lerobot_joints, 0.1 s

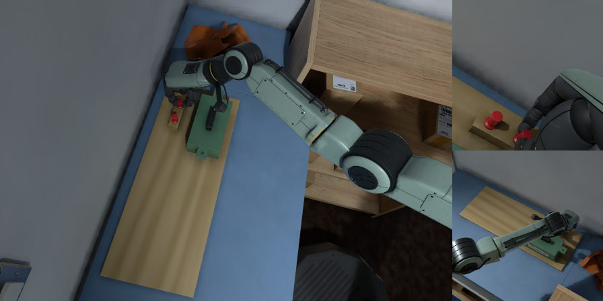R joints -5 58 33 21 -56 -33, 891 154 909, 5 3 -100, 85 52 6, 0, tips 18 42 148, 24 67 151, 8 53 79, -13 50 70. Torso joints 626. Camera 518 455 1684, 21 -36 -91, -65 -74 14
{"j1.pos": -5.3, "j2.pos": 58.4, "j3.pos": 32.9, "j4.pos": 20.5, "j5.pos": -55.7, "j6.pos": -32.5, "grip.pos": 0, "thumb_x.pos": 18.3, "thumb_y.pos": 41.8, "thumb_z.pos": 148.1, "index_x.pos": 23.8, "index_y.pos": 67.0, "index_z.pos": 150.7, "middle_x.pos": 7.8, "middle_y.pos": 52.7, "middle_z.pos": 79.0, "ring_x.pos": -13.4, "ring_y.pos": 49.5, "ring_z.pos": 70.4, "t1.pos": 625.7}

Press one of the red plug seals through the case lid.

{"j1.pos": -5.3, "j2.pos": 58.3, "j3.pos": 33.8, "j4.pos": 20.3, "j5.pos": -56.4, "j6.pos": -32.2, "grip.pos": 0, "thumb_x.pos": 23.3, "thumb_y.pos": 56.8, "thumb_z.pos": 143.1, "index_x.pos": 24.8, "index_y.pos": 49.0, "index_z.pos": 143.7, "middle_x.pos": 7.8, "middle_y.pos": 53.7, "middle_z.pos": 76.0, "ring_x.pos": -13.4, "ring_y.pos": 50.3, "ring_z.pos": 68.3, "t1.pos": 625.7}
